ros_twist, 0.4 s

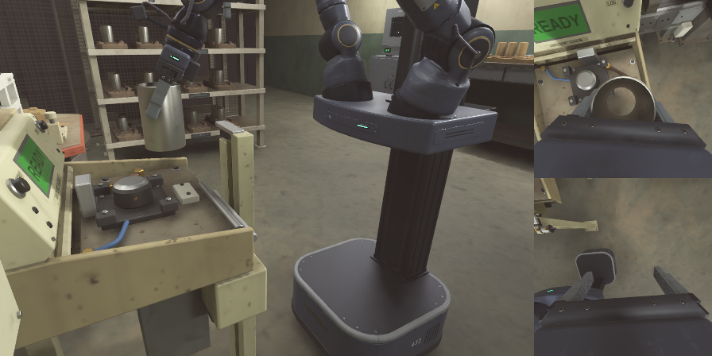R 400 -386 1149, 0 0 -100, 0 -100 0, 110. L 695 13 952, 44 -14 -89, -31 -95 0, 83. Camera 811 698 1074, -44 -81 -38, -88 47 1

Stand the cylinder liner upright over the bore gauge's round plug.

right_twist: {linear: {x: 0.000, y: 0.000, z: 0.000}, angular: {x: 0.00, y: 0.00, z: 0.00}}
right_gripper: {position: 0.110}
left_twist: {linear: {x: 0.080, y: 0.087, z: 0.005}, angular: {x: 0.00, y: 0.00, z: 0.00}}
left_gripper: {position: 0.073}
